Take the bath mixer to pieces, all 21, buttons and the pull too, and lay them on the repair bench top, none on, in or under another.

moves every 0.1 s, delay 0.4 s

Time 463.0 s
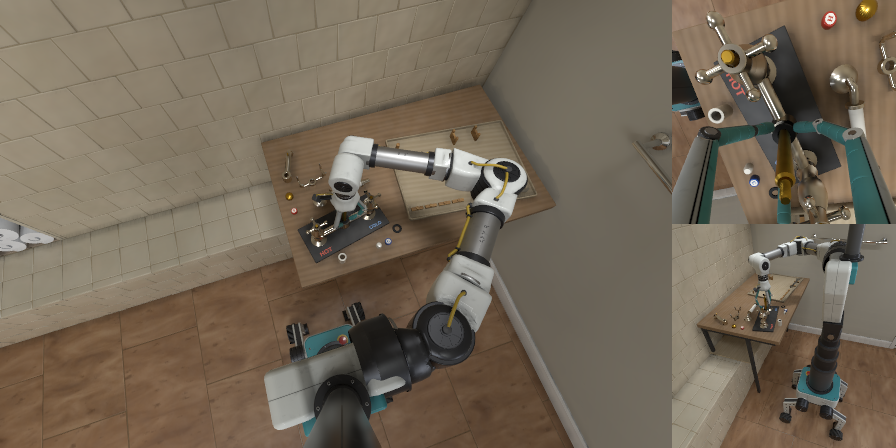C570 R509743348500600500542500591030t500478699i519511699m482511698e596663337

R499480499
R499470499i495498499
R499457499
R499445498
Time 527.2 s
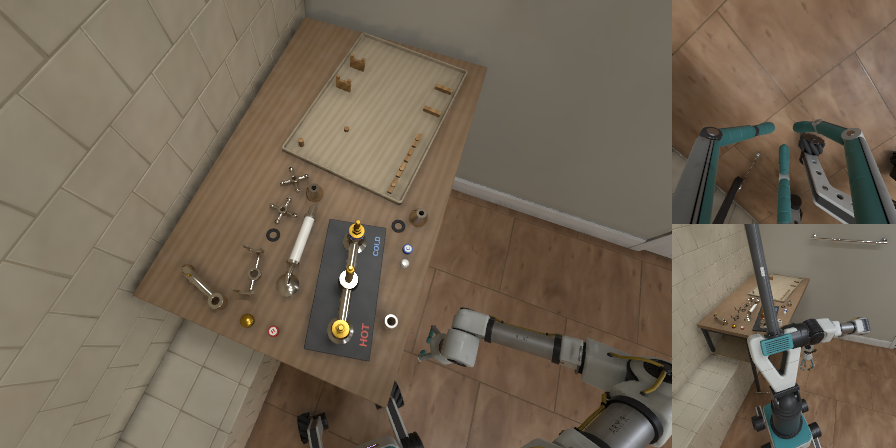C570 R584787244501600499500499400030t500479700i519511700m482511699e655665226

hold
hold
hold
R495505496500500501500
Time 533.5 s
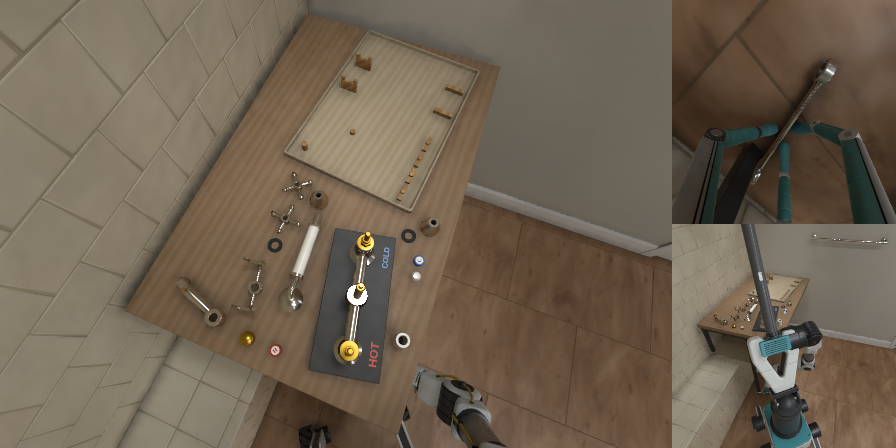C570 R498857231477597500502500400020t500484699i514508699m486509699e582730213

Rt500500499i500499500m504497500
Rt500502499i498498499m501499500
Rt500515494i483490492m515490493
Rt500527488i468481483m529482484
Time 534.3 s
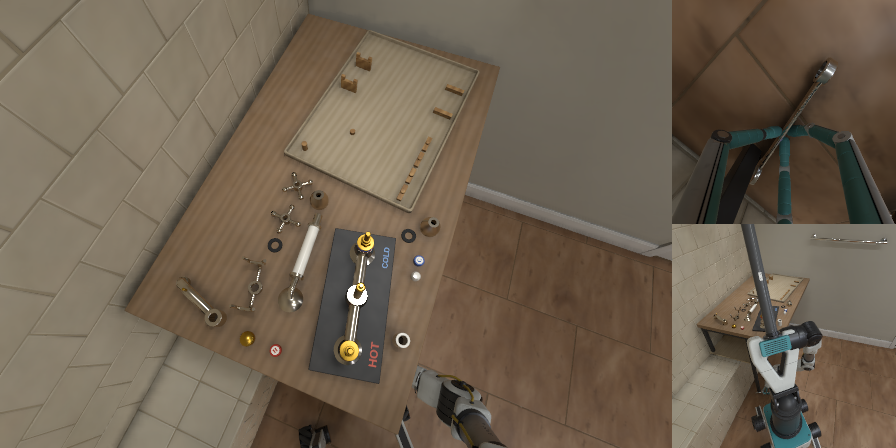C570 R498857231477597500502500400004t500491699i506505699m494505699e582730213

R504487497t500532484
R508485497
R511484497t500532485i468474479e519496503
R515485496
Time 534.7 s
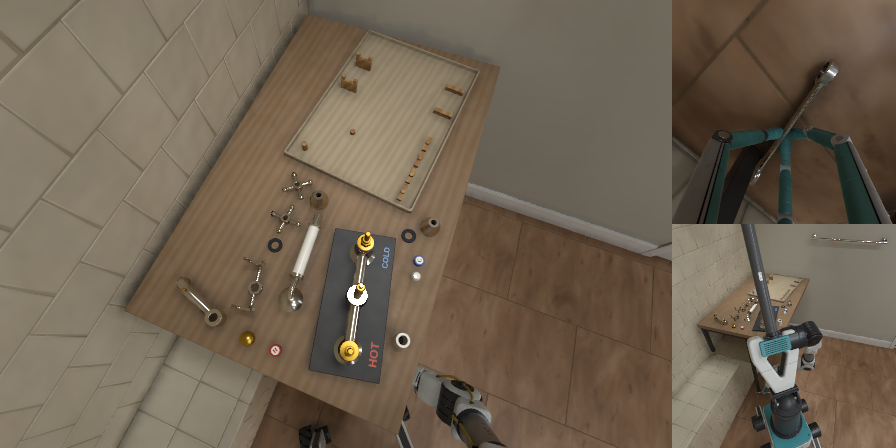C570 R498857231477597500502500400000t500493698i503505698m496505698e583730213

R515488496
R514491497i469473479
R510493498
hold
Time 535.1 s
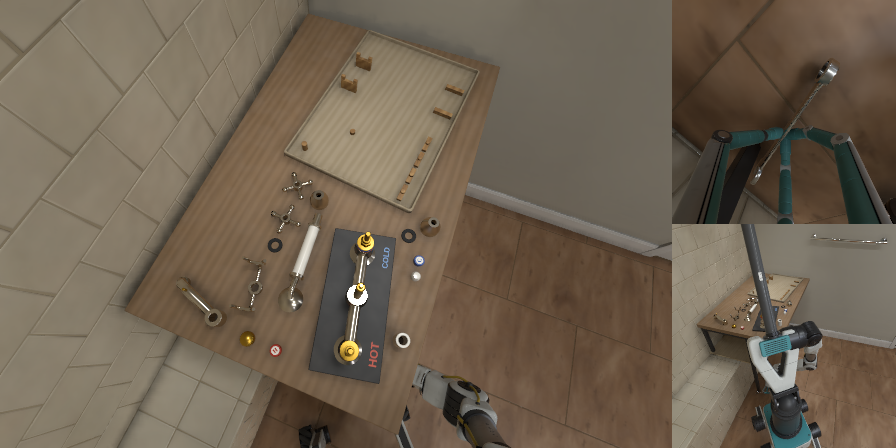C570 R501852230478597500502500400000t500493698i503505698m496505698e589729213

hold
R501498500i470472479
hold
hold
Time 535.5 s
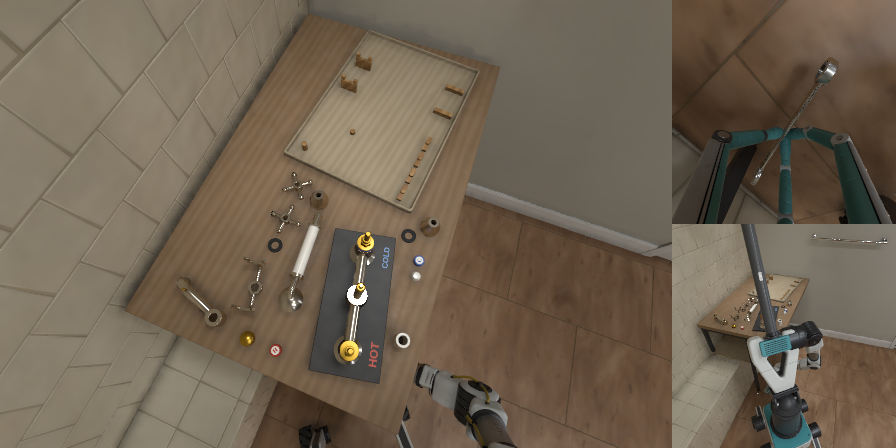C570 R505850229477597500502500400000t500493698i503505698m496505698e594728213

R505493499
R511487499
R522477500t499532485i470471479
R531470501
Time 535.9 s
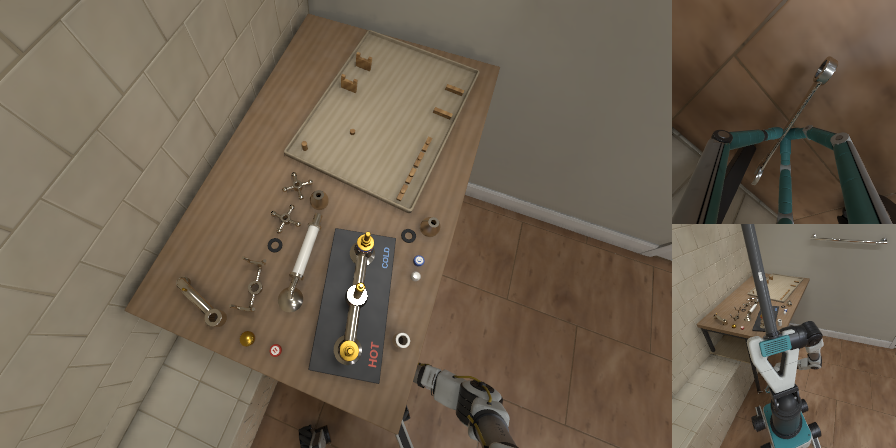C570 R505850229477597500502500400000t500493698i504504698m497505698e594727213

R538465501
R541463501
R542463502
R544465503i461486478m526478482e546472506
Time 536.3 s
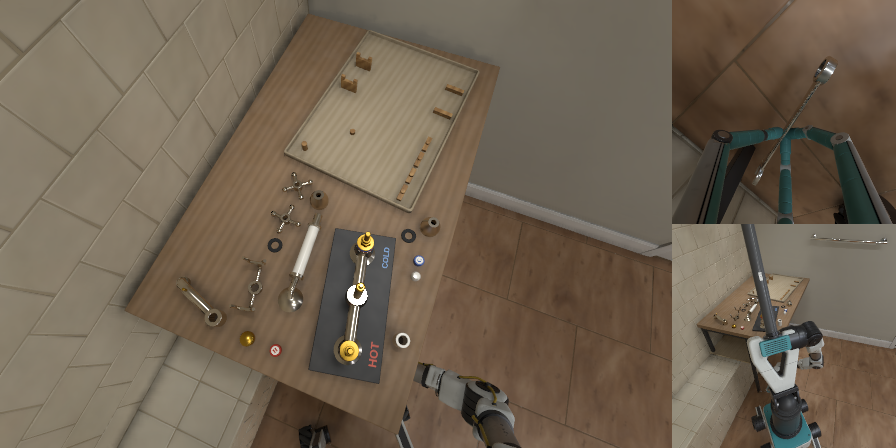C570 R510845229477597500502500400000t500492698i504504698m497505698e602725213

R544466503t500515494i481504494m505486497e544470507
R537471503
R523481502t500513494i482503494m504485496
Rt500482509i517522514m470504515
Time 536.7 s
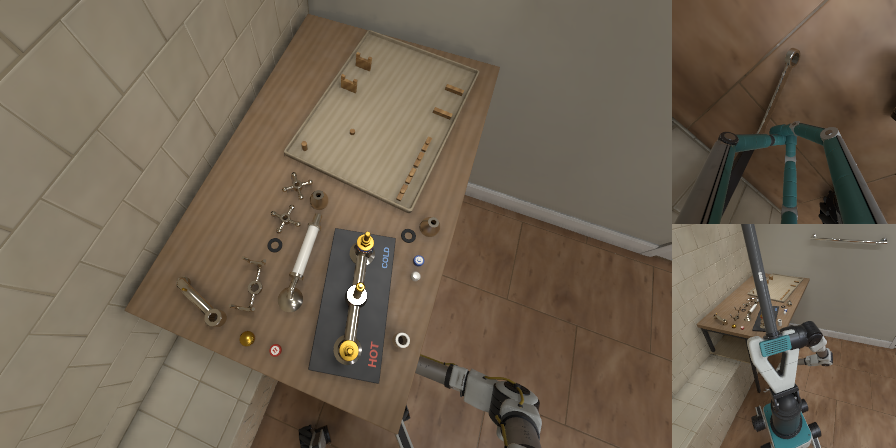C570 R521835230477597500502500400029t500512690i487478685m525496683e614720214

hold
hold
hold
Ri501514503
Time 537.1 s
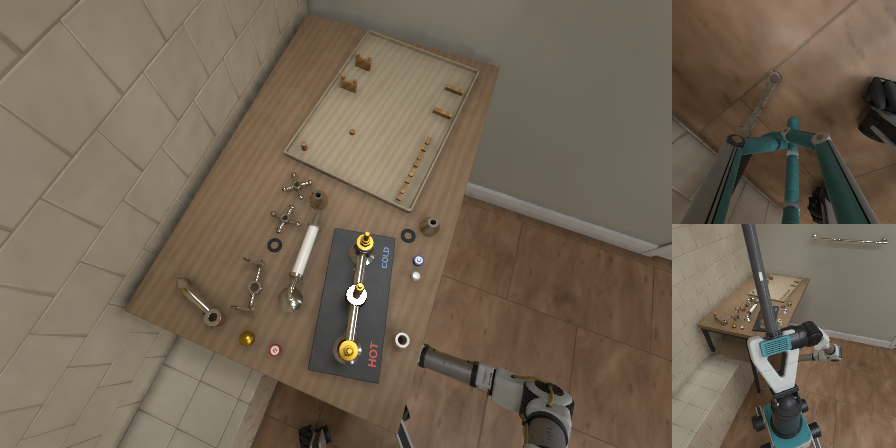C570 R534825231477597500502500400033t500515691i486479687m528498685e627710215

hold
hold
hold
hold
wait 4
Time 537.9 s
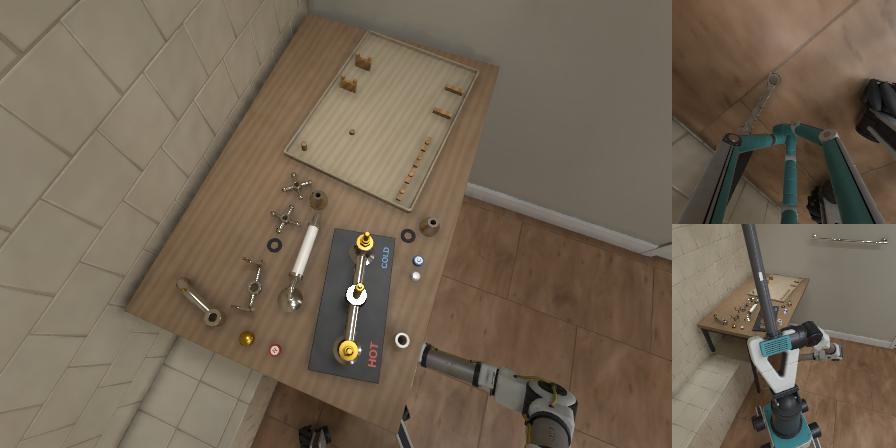C570 R534825231477597500502500400009t500505697i502487697m515502693e627710215

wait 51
Rt500492503i502512503
Rt500480507i513518507m472506510
Rt500453511i529526510m448525514
Rt500421507i560543508m431533512
Rt500425496i554538500m439530500
Rt500453493i541529496m455521494
Rt500478495i526519493m470514493
Rt500493498
hold
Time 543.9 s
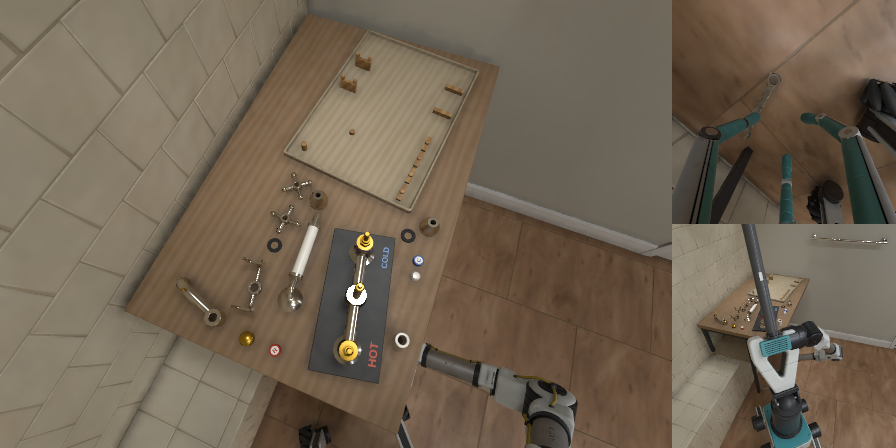C570 R534825231477597500502500400122t500426705i557529707m446534707e627710215

Rt500502499i500500498m501499499
R499500500500500499500t500508500i494497500m507496500
R497500501t500512500i490495500m510495500
R495502503500500498500t500512500i490494500m510495500
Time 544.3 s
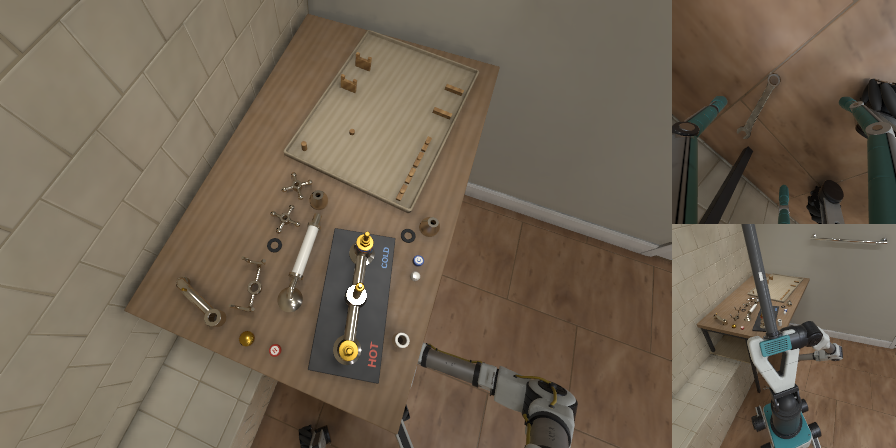C570 R534825231477597500502500400175t500404700i582547700m417548700e627710215

R494502504500500497500t500511499i491495499m509495499
R493504505t500511500i491495500m509494500
R491505506500500497500t500512500i490494500m509494500
R490507506501500497500t500513500i490494500m510494500
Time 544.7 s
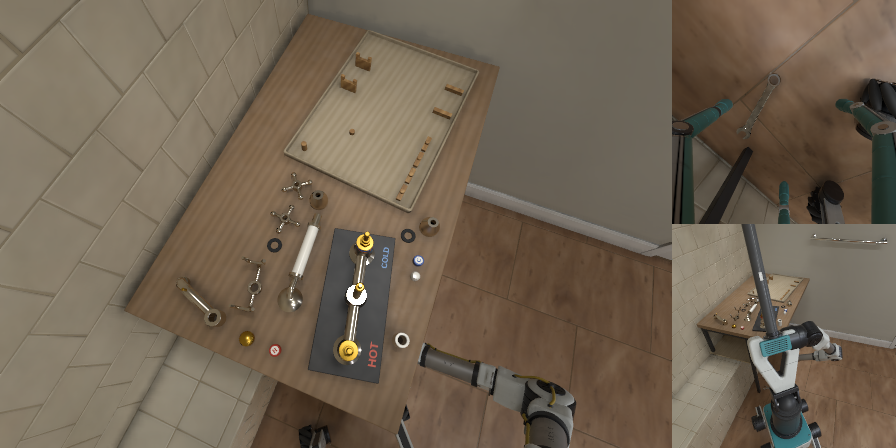C570 R533825231478598500502500400154t500417700i572542700m428542700e626711215

R490507507t500512500i490494500m510495500
R489508507501501497500t500512500i490494500m510494500
R489508508t500512500i490494500m510494500
R488508507500501497500t500512500i490494500m510494500
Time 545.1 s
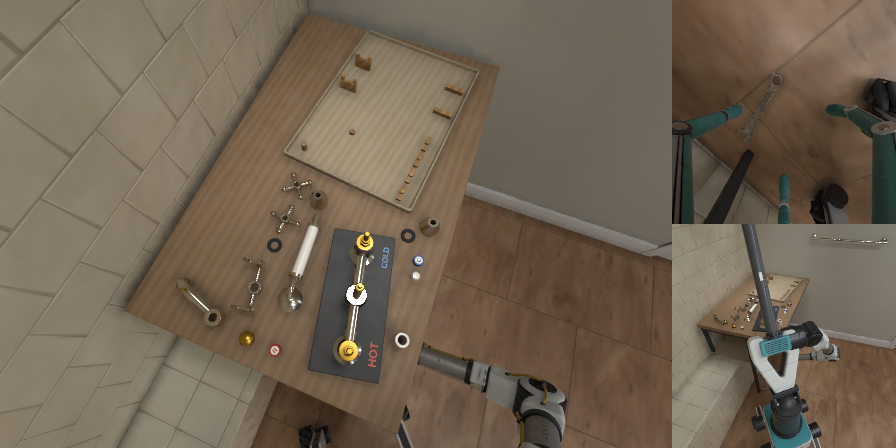C570 R531827233481598500502500400124t500433700i559534700m440535700e622714217

R490508507500500497500t500512500i490494500m510494500
R490509507t500512491i490494499m510494500
R490509507500500498500t500512480i490494489m510494491
R490509507500500497500t500512470i490494478m511494480
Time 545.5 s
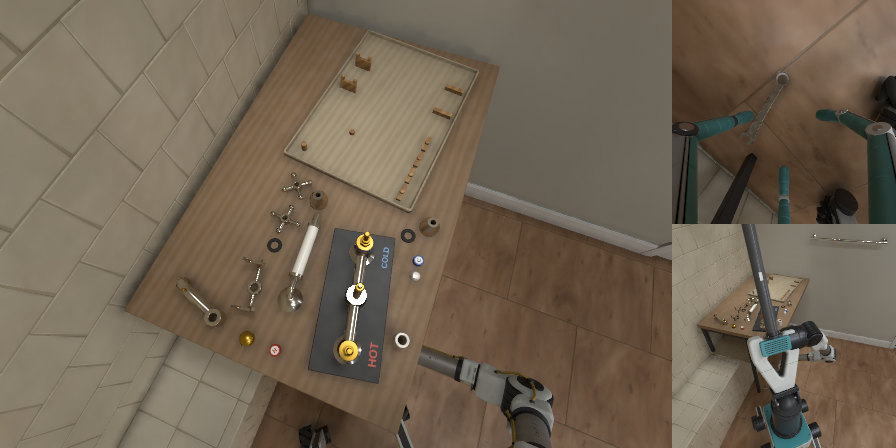C570 R528830236484599500501500400093t500449699i547527700m453527700e617717217

R490509507t500510478i490494471m510494470
R490510506500500497500t500504489i492496480m508495478
R491510506t500502498i497499490m502499489
R490510506500501497500t500501500i501501501m499501501
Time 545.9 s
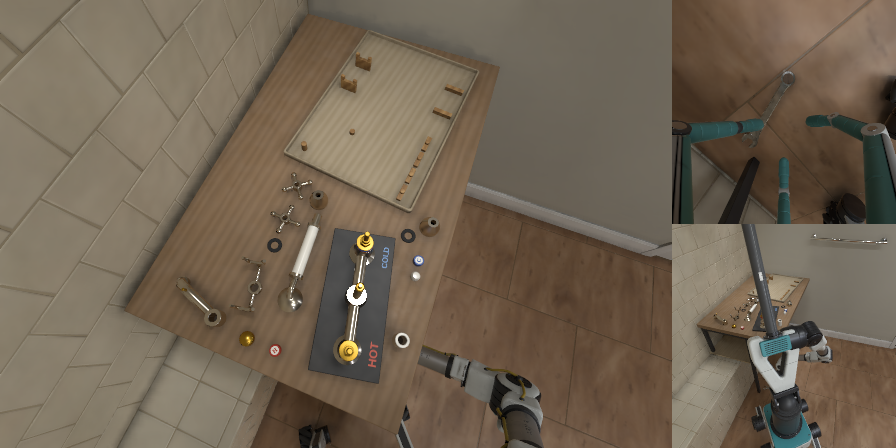C570 R524834238487599500501500400058t500467678i531518688m468518689e611719219

R491510506i500499500m501500500
R491511506501501497500m502499499
R492511505501500497500i498499498
R492511505
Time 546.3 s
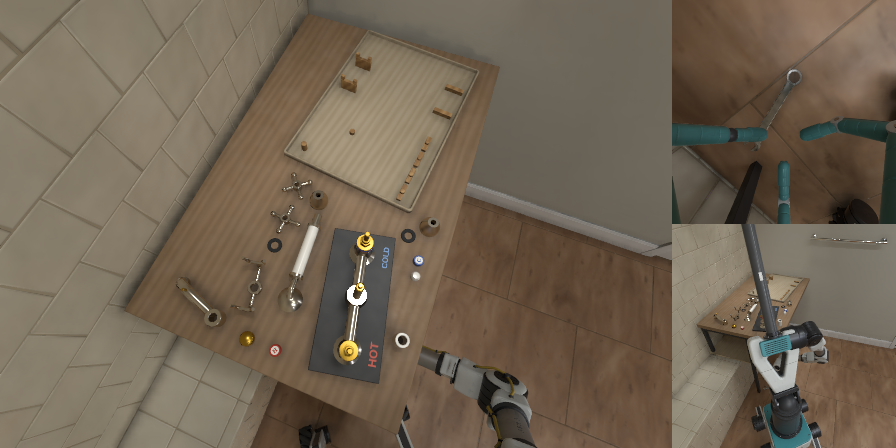C570 R522837240490599500501500400045t500472667i525515668m474515668e605722220

R493512505500500497500
R493512505
R493512504500501497500
R494513503
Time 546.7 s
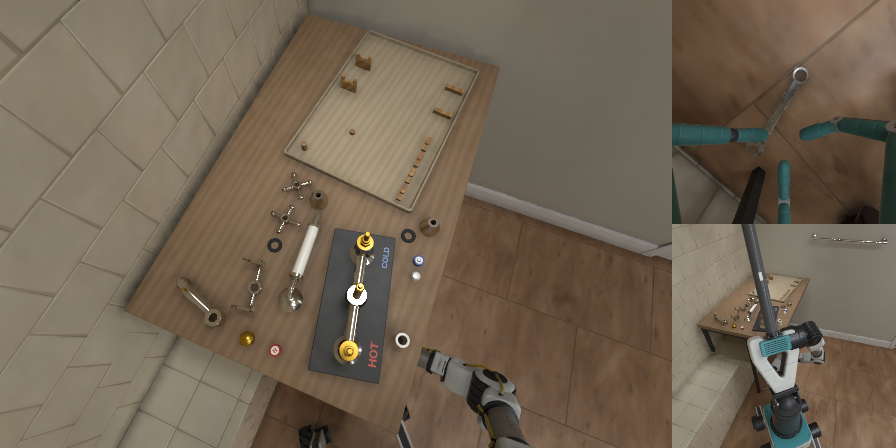C570 R519841242493600500500500400042t500473667i524514667m476514668e599724220

R495513503501500497500
R496513503
R496513503501500497500
R497512502
